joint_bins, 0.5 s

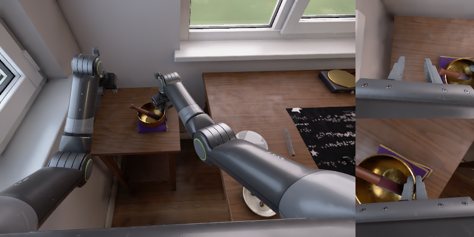R joints 52 -15 40 2 -72 -10, 668 47 749, 24 20 -95, 54 -84 -5, 5. L joints 37 11 88 5 -97 6, 668 256 875, 47 8 -88, 0 -100 -9, 40. Torso joints 672. Camera 131 -2 1375, 60 -3 -80, -4 -100 0

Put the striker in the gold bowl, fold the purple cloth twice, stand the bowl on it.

126 128 134 127 124 128 60 128 128 128 128 128 128 93 128
